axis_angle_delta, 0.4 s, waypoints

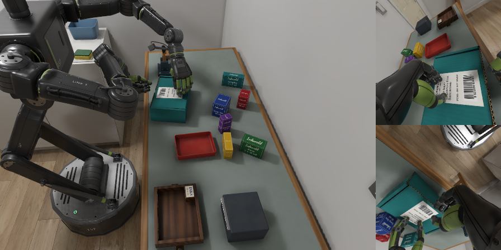R 403 6 114, 94 6 -33, -33 8 -94, 16, tips 15 31 124, 21 62 126, 4 63 125, -12 63 121, -27 65 110. L 530 -1 90, -6 -6 -100, -28 96 -4, 29, tips 15 -25 125, 21 -69 125, 4 -69 125, -12 -70 122, -27 -72 109. Base. Camera 475 -893 789, 8 69 -72, 99 -11 1

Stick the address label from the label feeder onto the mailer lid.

right position: 0.0 -4.2 2.2; rotation: -0.28 -0.94 -0.22 0.3; gripper: 3.0; thumb: 0.0 -0.7 0.0; index: 0.0 0.7 0.0; middle: 0.0 0.7 0.0; ring: 0.0 0.7 0.0; little: 0.0 0.7 0.0
left position: -0.9 -0.8 1.2; rotation: 0.38 0.92 0.07 0.4; gripper: 1.8; thumb: 0.0 -0.7 -0.1; index: 0.0 0.5 0.0; middle: 0.0 0.5 0.0; ring: 0.0 0.7 0.0; little: 0.0 0.6 0.0
base: 0.0 0.0 0.0
